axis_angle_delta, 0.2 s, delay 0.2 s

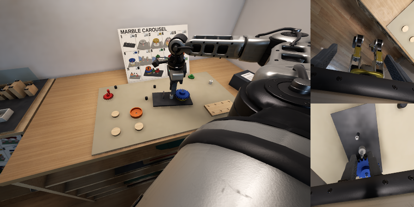R 344 -434 874, 0 0 -100, 75 -66 0, 25. L 317 129 1114, 0 0 -100, 0 -100 0, 110. Base. Head -46 46. Camera 96 -58 1230, 49 -50 -72, -72 -70 0

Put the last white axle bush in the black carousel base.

right position: -1.6 -5.6 2.6; rotation: 0.53 0.82 -0.19 0.1
base: 0.0 0.0 0.0
